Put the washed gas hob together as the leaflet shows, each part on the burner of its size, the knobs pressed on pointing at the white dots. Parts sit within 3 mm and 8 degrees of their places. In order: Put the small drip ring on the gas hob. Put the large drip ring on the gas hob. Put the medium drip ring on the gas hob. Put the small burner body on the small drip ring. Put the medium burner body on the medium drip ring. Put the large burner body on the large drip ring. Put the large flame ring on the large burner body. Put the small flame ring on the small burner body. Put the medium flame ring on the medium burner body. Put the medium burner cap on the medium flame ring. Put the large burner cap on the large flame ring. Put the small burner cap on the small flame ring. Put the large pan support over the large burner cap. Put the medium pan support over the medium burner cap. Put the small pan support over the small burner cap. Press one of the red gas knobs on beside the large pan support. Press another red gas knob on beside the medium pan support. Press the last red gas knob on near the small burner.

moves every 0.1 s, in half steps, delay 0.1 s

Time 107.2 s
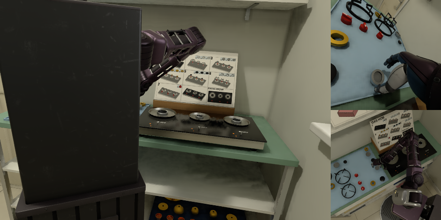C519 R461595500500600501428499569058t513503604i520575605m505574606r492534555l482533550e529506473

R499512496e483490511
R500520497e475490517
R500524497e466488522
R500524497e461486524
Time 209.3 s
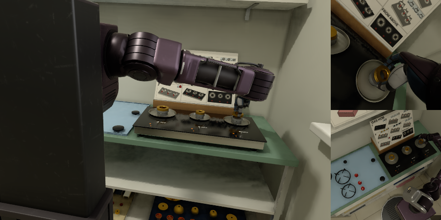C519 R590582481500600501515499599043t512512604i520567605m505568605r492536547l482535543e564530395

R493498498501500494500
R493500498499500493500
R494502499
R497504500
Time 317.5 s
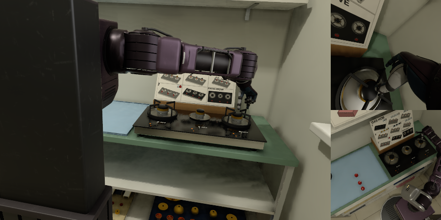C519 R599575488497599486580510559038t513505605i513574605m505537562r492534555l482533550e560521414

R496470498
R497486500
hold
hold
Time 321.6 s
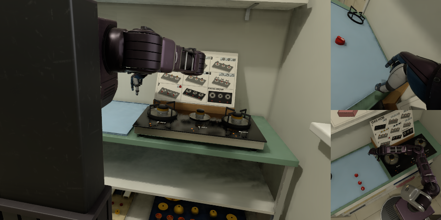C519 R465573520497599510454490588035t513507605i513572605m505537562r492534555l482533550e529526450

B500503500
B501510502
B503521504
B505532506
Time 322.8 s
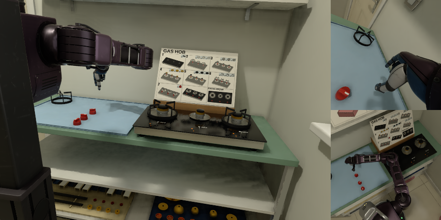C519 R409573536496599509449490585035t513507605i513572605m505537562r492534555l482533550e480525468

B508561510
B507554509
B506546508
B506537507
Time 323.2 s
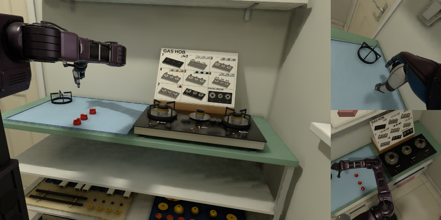C519 R380573542496599509447490584035t513507605i513572605m505537562r492534555l482533550e453525476

B504527505
B502515502
hold
hold
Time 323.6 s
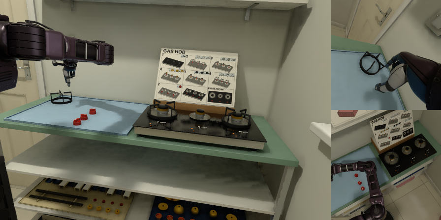C519 R369573544496600509446490583035t513507605i513572605m505537562r492534555l482533550e440525480

hold
hold
hold
hold
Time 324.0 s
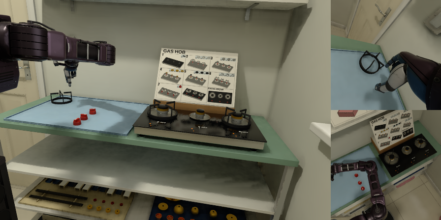C519 R370573544496599509446490583035t513507605i513572605m505537562r492534555l482533550e440525480

hold
hold
R487502506
R474508516
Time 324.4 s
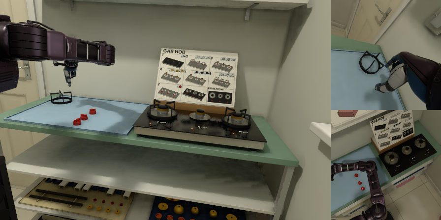C519 R370573544496599509446490583035t513507605i513572605m505537562r492534555l482533550e440525480

R457516527
R451526535
R448536537
R451544535
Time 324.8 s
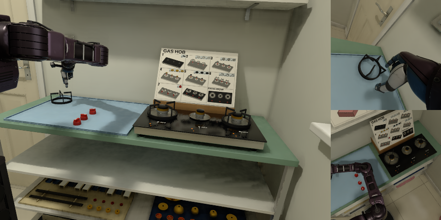C519 R362577550496600509446490583035t513507605i513572605m505537562r492534555l482533550e432527483

R462548526
R473544517
R485536510
R493524504
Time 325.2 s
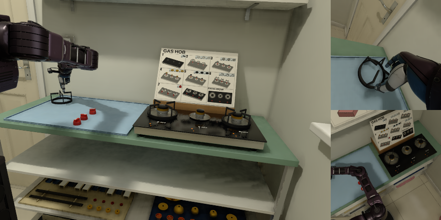C519 R356585555496600509445490583035t513507605i513572605m505537562r492534555l482533550e420532485

R497514500501498502500
hold
R499500498
hold
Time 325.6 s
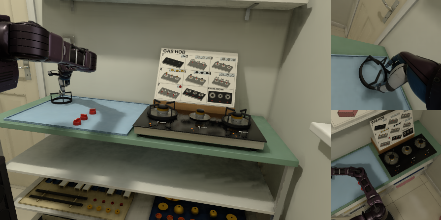C519 R355588555495599509445489583035t513507605i513572605m505537562r492534555l482533550e418534485

hold
R495502497
R493508495
R495512494
R495514494
R496518495
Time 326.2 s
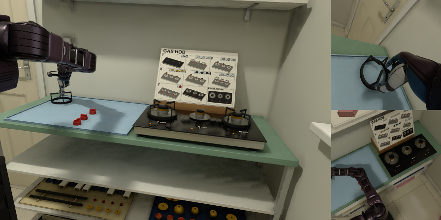C519 R355589555495599509445489583035t513507605i513572605m505537562r492534555l482533550e418535485

R497518497
R499516498
R499510498
R499506498
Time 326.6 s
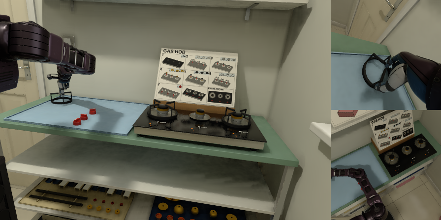C519 R355593554495599509445489583035t513507605i513572605m505537562r492534555l482533550e417537484

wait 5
R499500498
hold
hold
hold
Rt500504500i500495500
hold
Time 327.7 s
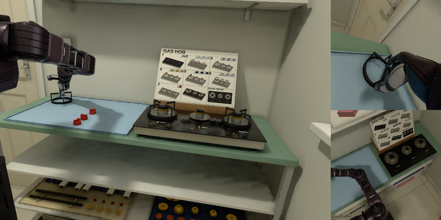C519 R355594554495599509445489583035t513507605i513571605m505537562r492534555l482533550e417538484

Ri500495500
Rt500504500i500495500
Ri500495500
Rt500504500i500501500
Ri501496500
Rt501513498i502486498m500500498r500500498l500501498
Rt501521496i502477495m500500497l500500498
Rt501523494i502476493r500500497l501500498
Rt502525494i503474493m500500497l501500498
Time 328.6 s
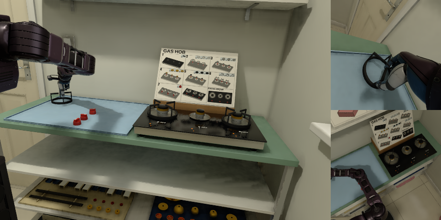C519 R355594554495599509445489583025t513513605i513564605m505537560r492534554l482533548e417538484

Rr500500498
Rm500500497r500500498l500500498
Rr500500498l500500498
hold
Rm500500498r500500498l500500498
R499496498
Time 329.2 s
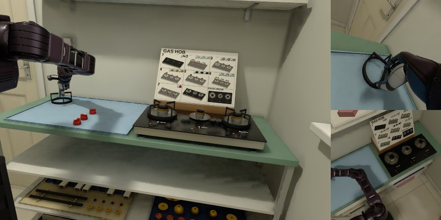C519 R355594554495599509445490583025t513513605i514564605m505537556r492534550l483533545e417538484

R499492498
R499488498m500501498r499501498l500501499
R499484498
R499484498
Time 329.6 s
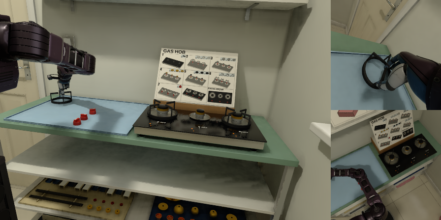C519 R355593554495599509445490583025t513513605i514564606m505538554r492534548l482534544e417537484

R499484498
R499486498
hold
hold
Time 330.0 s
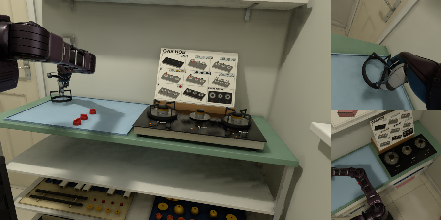C519 R355590554495599509445490583025t513513605i514564606m505538553r491535548l482534543e418536484

R499498498
hold
R500496497t503526494r500501499l500501500
R500490497
R503482495
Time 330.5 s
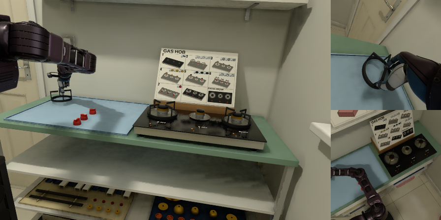C519 R355590554495599509445490583025t513513605i514564606m505538553r491535547l482535543e418536484

R505476493
R511472491
R518468490
R528466487
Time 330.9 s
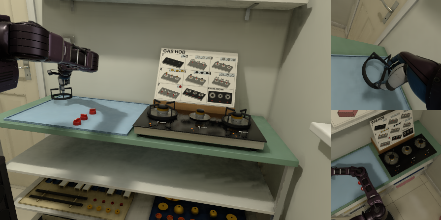C519 R357586553495599509445490583025t513513605i514564606m505538553r491535547l482535543e421534484

R534466485
R542466481
R546468478
R555468473500498500500
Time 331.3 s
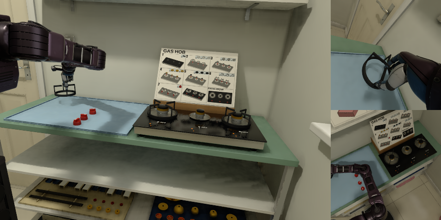C519 R364580551495599509445489583025t513513605i514564606m505538553r491535547l482535543e429531483

R562468468
R569468467
R570468466500498500500
R574468468
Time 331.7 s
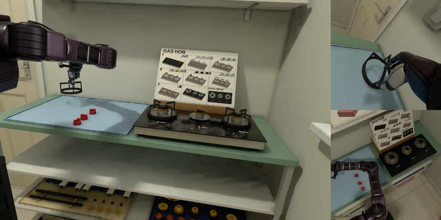C519 R376574545495599510444489582025t514513605i514564606m505538553r491535547l482535543e442529478

R576470466500496500500t504526494r500501500
R579474467
R582478467500496500500
R580482468
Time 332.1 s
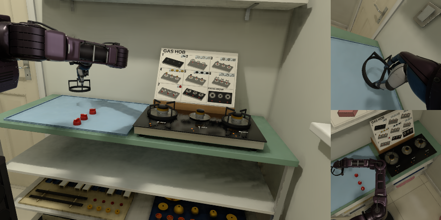C519 R391569539495599510443489581025t516513605i514563606m505538553r492536547l482535543e455526470

R579484467500498500500e558482445
R577486465500498500500t500526494
R577484465500496500500
R579484467
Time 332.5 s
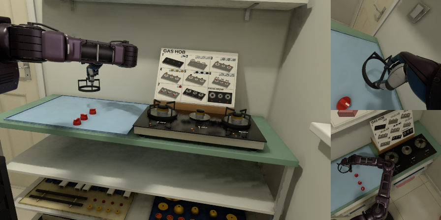C519 R407567533495599510441489580025t516513605i514563606m505538553r492536547l482535543e465523460

R579486467500496500500
R579486467
R577486465
R576488466500498500500
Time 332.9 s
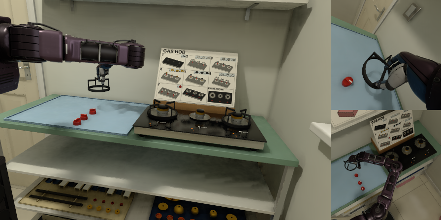C519 R422564527494599510440489579025t515513605i514564606m505538553r492536547l482535543e473522449

R574488468500496500500
R571488470
R568490473500498500500
R562492475500498500500
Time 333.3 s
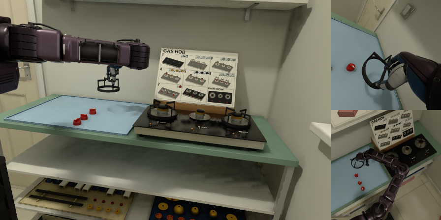C519 R437562521494599510438488578025t515513605i514564606m505538553r492536547l482535543e478521439

R556492477
R550492480500498500500
R548494479
R544494482500498500500
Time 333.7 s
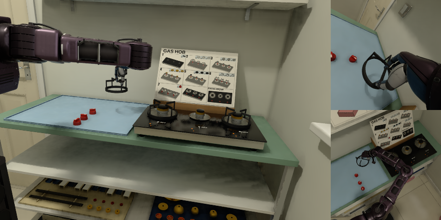C519 R448561517494599510437488577025t515513605i514564606m505538553r492536547l482535543e480520432

R542494481
R539494484
R533494486
R527494489
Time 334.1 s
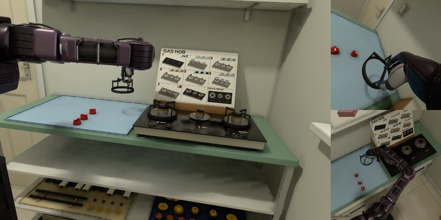C519 R456561514494599510437489577025t515513605i514564606m505538553r492536547l482535543e482519428

R522494489500498500500
R518496490
R515498490
R509498492
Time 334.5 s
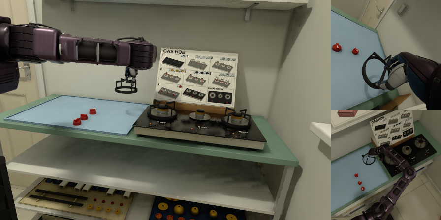C519 R461560512494599510436489576025t515513605i514564606m505538553r492536547l482535543e482519426

hold
hold
hold
hold
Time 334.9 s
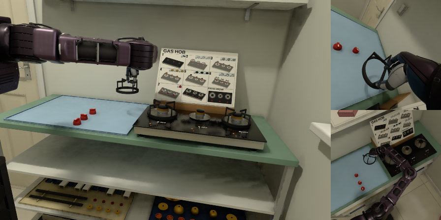C519 R462560511494599509436489576025t515513605i514564606m505538553r492536547l482535543e482519426

hold
B499496499
B498488498
B496479497
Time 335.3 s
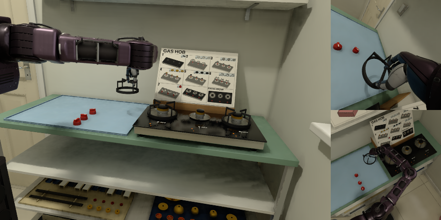C519 R463560511494599509436489576025t515513605i514564606m505538553r492536547l482535543e482519425

B495470496
B493463494
B492456493
B491451492
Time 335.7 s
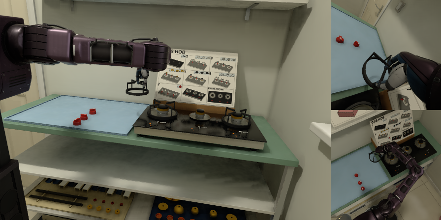C519 R478560506494599509437489577025t515513605i514564606m505538553r492536547l482535543e494519421

Rt500525494 B491446491
B490443491
B489441491
B489441491
